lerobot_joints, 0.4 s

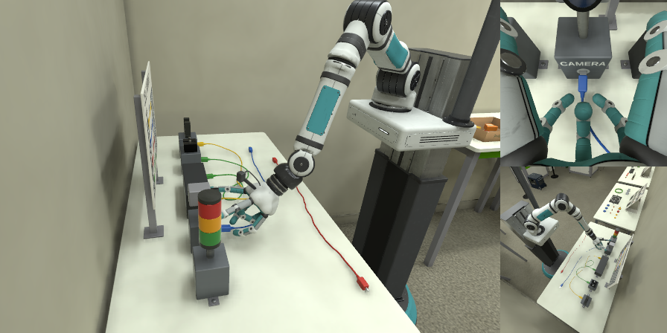R joints -31 54 100 57 -25 113, 687 271 53, 71 0 -71, -57 -59 -57, 97, tips 0 -125 122, 111 -36 130, 14 19 147, 12 -17 93, -23 -8 147. Torso joints 795. Base. Camera 838 958 597, -23 -86 -46, -97 24 5
{"j1.pos": -30.9, "j2.pos": 54.0, "j3.pos": 99.8, "j4.pos": 57.0, "j5.pos": -25.4, "j6.pos": 112.6, "grip.pos": 62, "thumb_x.pos": 0.0, "thumb_y.pos": -125.2, "thumb_z.pos": 122.3, "index_x.pos": 111.4, "index_y.pos": -36.5, "index_z.pos": 129.7, "middle_x.pos": 14.3, "middle_y.pos": 19.4, "middle_z.pos": 146.5, "ring_x.pos": 12.1, "ring_y.pos": -17.1, "ring_z.pos": 93.0, "little_x.pos": -23.5, "little_y.pos": -7.8, "little_z.pos": 146.9, "t1.pos": 794.9, "forward.pos": 0.0, "left.pos": 0.0, "turn_left.pos": 0.0}

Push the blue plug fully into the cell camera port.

{"j1.pos": -30.9, "j2.pos": 54.0, "j3.pos": 99.8, "j4.pos": 57.0, "j5.pos": -25.4, "j6.pos": 112.6, "grip.pos": 58, "thumb_x.pos": 0.0, "thumb_y.pos": -125.2, "thumb_z.pos": 122.2, "index_x.pos": 111.7, "index_y.pos": -36.6, "index_z.pos": 129.5, "middle_x.pos": 8.1, "middle_y.pos": 11.6, "middle_z.pos": 146.8, "ring_x.pos": 11.8, "ring_y.pos": -16.6, "ring_z.pos": 93.5, "little_x.pos": -14.1, "little_y.pos": -4.6, "little_z.pos": 147.2, "t1.pos": 794.9, "forward.pos": -0.1, "left.pos": 0.0, "turn_left.pos": 0.0}
